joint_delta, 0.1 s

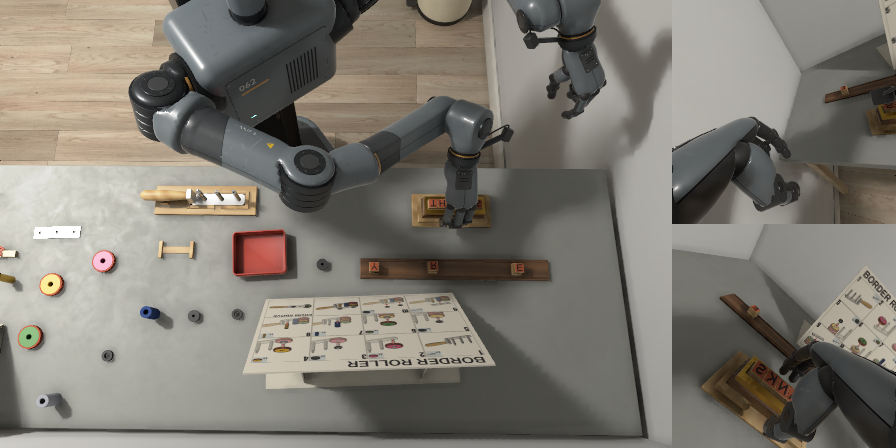R joints 98 -3 -92 75 71 -97 131, 496 203 52, -3 -4 -100, 83 -56 0, 62, tips 16 7 124, 27 86 124, 6 86 125, -16 86 121. L joints -36 80 44 124 78 -65 22, 461 476 181, 2 -1 -100, -100 -4 -2, 19, tips 17 -22 124, 26 -71 125, 6 -44 75, -13 -40 66. Torso joints 588. Base. Camera 616 -199 1107, -22 14 -97, 57 82 -1

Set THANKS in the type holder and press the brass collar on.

R505508505510499499492503t500498500i500501500m500502500r500502500 L500500500500500500500499t500500500i500500500m500500499r500500500 B500500500
